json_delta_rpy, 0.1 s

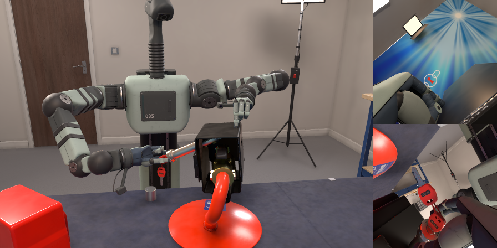R 482 20 196, 28 95 11, -94 30 -18, 50, tips 13 8 105, 20 71 105, 5 70 106, -9 34 55. L 523 214 304, 68 -25 -69, -65 23 -72, 0, tips 17 -37 68, 14 -40 105, 5 -37 62, -9 -34 56. Camera 1323 -25 565, -95 11 -30, 12 99 0

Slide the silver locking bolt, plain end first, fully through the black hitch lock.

{"right": {"grip": 0.63}, "left": {"index": {"index_x": 0.2, "index_y": 1.2, "index_z": -0.2}}}
